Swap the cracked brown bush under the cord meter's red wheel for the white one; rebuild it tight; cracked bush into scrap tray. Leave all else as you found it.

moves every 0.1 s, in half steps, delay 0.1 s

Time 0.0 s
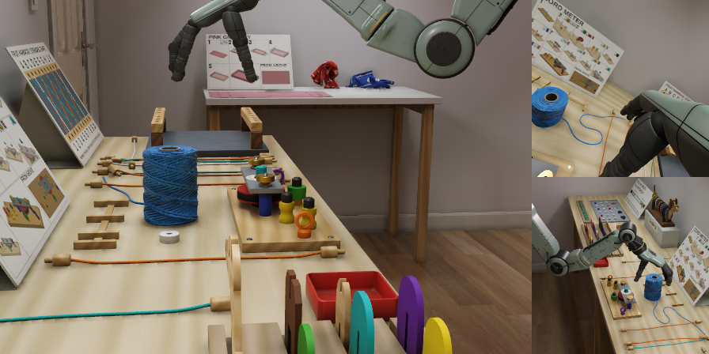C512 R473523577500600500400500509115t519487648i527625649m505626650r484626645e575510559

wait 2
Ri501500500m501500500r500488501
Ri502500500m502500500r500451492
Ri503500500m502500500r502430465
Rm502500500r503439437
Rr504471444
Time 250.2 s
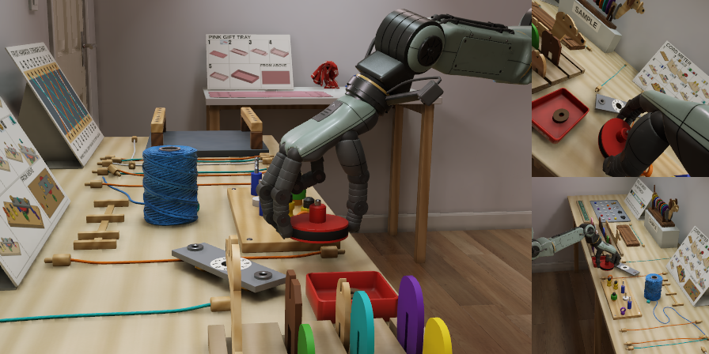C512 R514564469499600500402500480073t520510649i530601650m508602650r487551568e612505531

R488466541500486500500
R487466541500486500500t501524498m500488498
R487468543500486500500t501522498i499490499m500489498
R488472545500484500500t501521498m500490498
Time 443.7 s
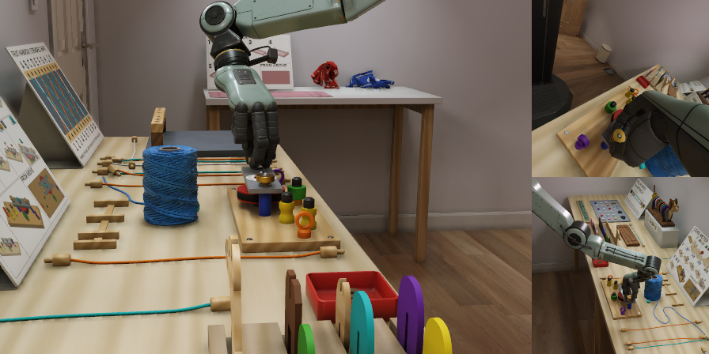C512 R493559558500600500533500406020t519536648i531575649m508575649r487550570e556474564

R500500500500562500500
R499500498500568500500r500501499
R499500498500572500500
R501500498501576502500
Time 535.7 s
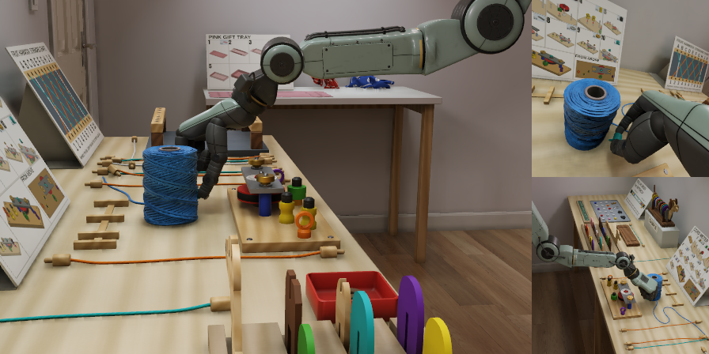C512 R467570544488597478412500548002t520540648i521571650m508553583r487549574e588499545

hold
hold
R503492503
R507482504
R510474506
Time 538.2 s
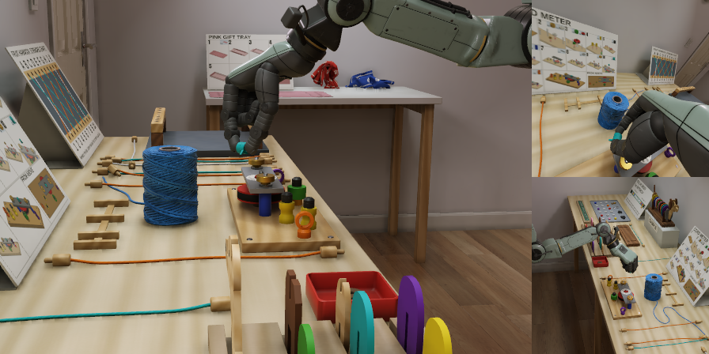C512 R489546516483597481424499565002t520540648i521571650m508553583r487549574e605505537

R511506443500508500500
R511506441500508500500
R511506441499508498500
R511506441499508498500
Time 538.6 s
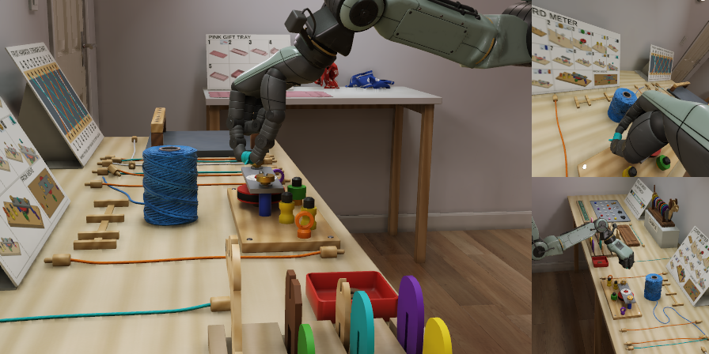C512 R491547503482597482429499570002t520540648i521571650m508553583r487549574e603504532

R511508441500508500500
R511512443500508500500
R512516445500508500500
R512520445500506500500
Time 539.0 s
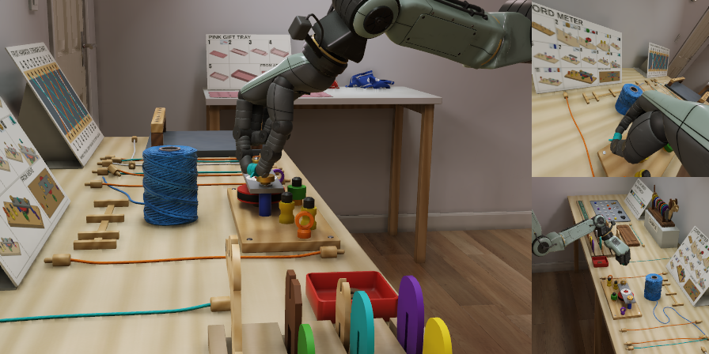C512 R494549490481597484434499575002t520540648i521571650m508553583r487549574e600502526

R510524447498506499500
R510526447498506499500
R511528449500506500500
R511526449500506500500
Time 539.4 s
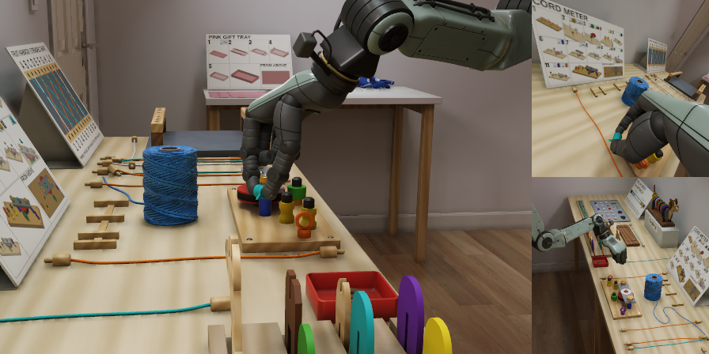C512 R496554477480597484438500578002t520540648i521571650m508553583r487549574e597500519

R509526452500504500500
R510528456500504500500
R510530462499504498500
R508534475499504498500
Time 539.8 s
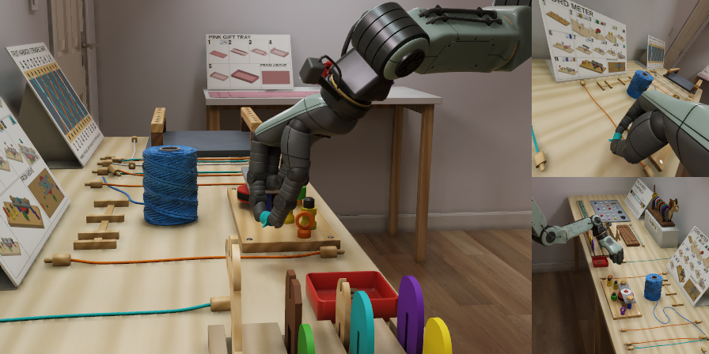C512 R499561467479597486441499581002t520540648i521571650m508553583r487549574e594496511

R504538486
R501538496
R500534500
R499528502
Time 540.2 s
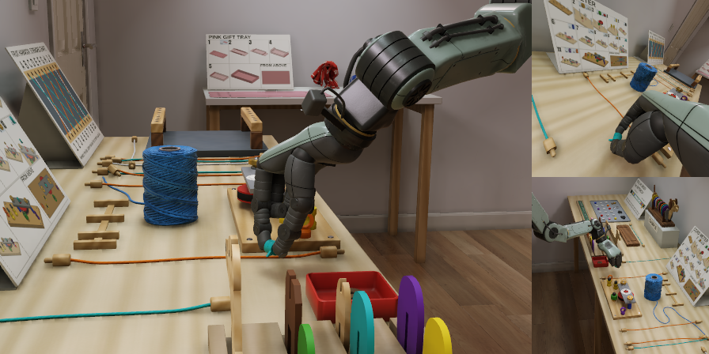C512 R500569463480597486443500582002t520540648i521571650m508553583r487549574e592493507

R499520502
R501510502t501503499i500498499m500500499
R500502500
hold
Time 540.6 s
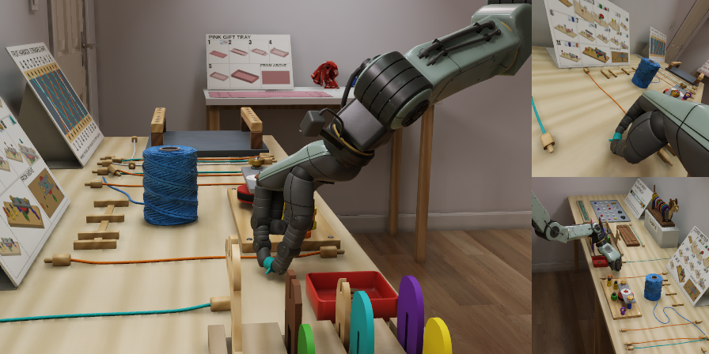C512 R499574463480597486443500582002t520540648i521571650m508553583r487549574e591493506

hold
R500502500
R500504500
R500506500
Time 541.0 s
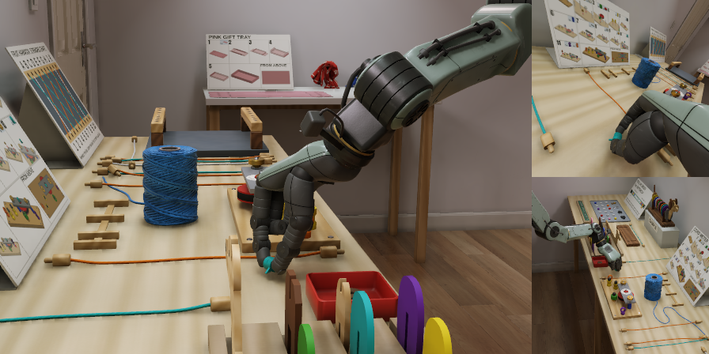C512 R499574463480597486443500582002t520541648i521571650m508553582r487549574e590492506

R500506500
R500506500
R500506500
hold
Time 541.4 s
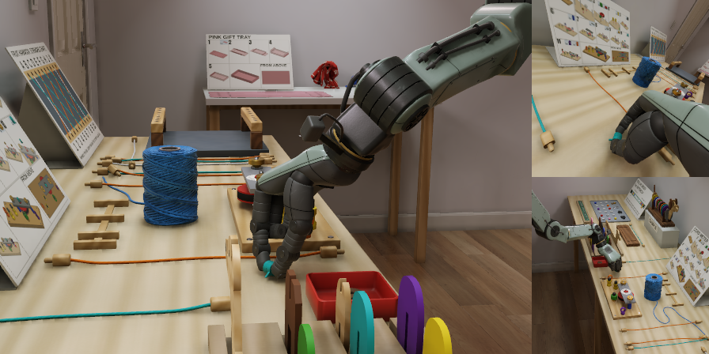C512 R499575463480597486443500582002t520541648i521571650m508553582r487549574e590492506

hold
hold
R500500500501500502500t500502500
Rt500501500i500499500
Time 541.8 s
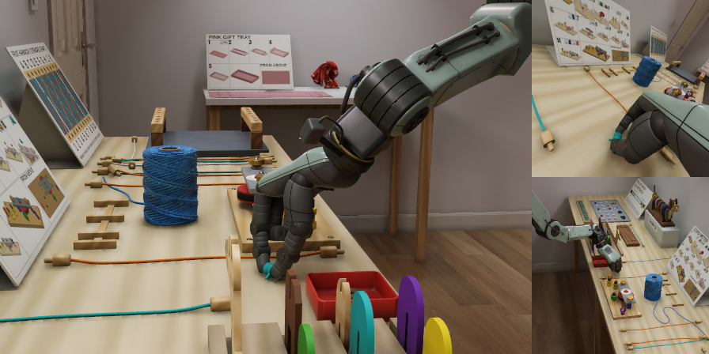C512 R499576463479597486443500582002t520541648i521571650m508553582r487549574e590492505

Rt500499500i500501500
hold
Rt500499500i500501500
Rt500499500i500501500
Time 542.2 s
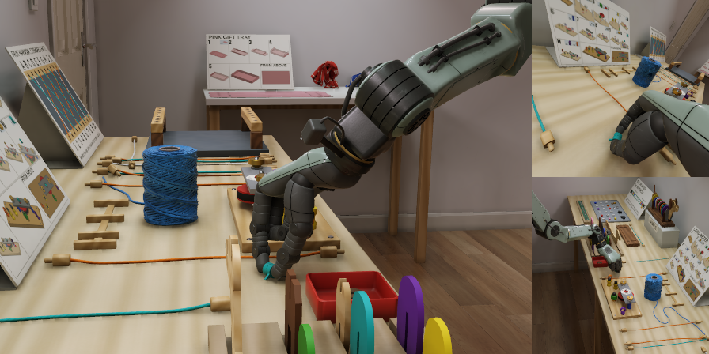C512 R499576463479597486443499582004t520540648i521572650m508553582r487549574e590492505

Rt500496500i499504500
Rt500491500i499507500m500500502r500500502
Rt500487500i499509500m500500503r500499504
Rt500487500i499507500r500499505
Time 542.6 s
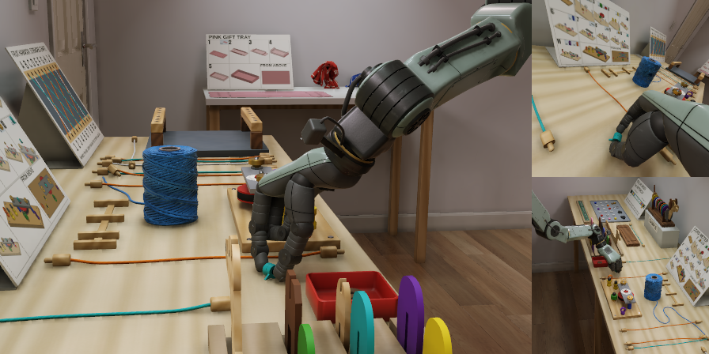C512 R499576463479597486443499582011t520535648i521577650m508553583r487549575e590492505

Rt499490500i499505500m500500503
Rm500500503r500500502
Rt500499500r500500501
Rm500500502
Rt500502500m500500502
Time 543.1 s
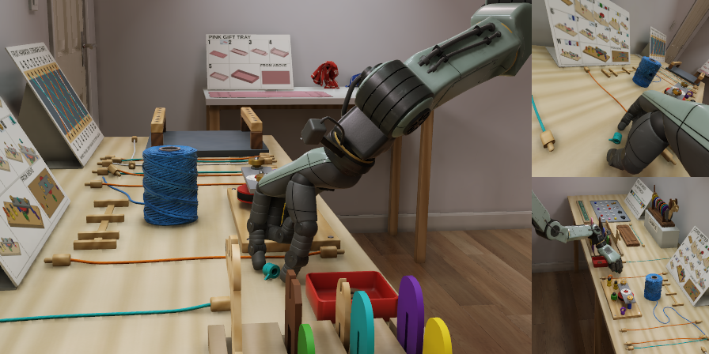C512 R499576463479597486443499582026t519524648i520584650m508553588r487548579e590492505

Rt500503501
Rt500504501
R500500500
R500496500500498500500t500504500
R500490500500496500500
R498484501498494501500
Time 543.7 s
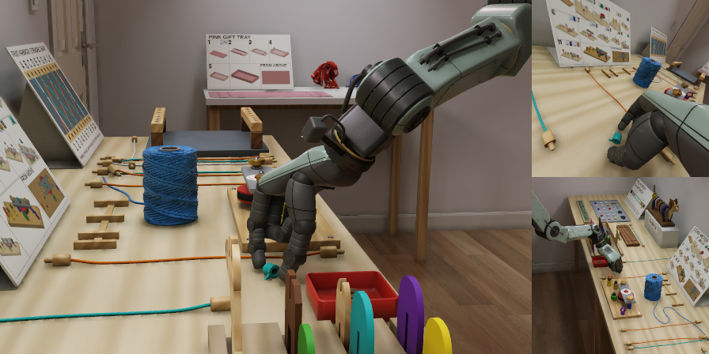C512 R499575463479597486442500581021t520528649i520584650m508552589r487548579e590492506

R499478502499492502500
R499478502499488502500t500500499
R501484502497482503500
R498490501495474504500t500499500
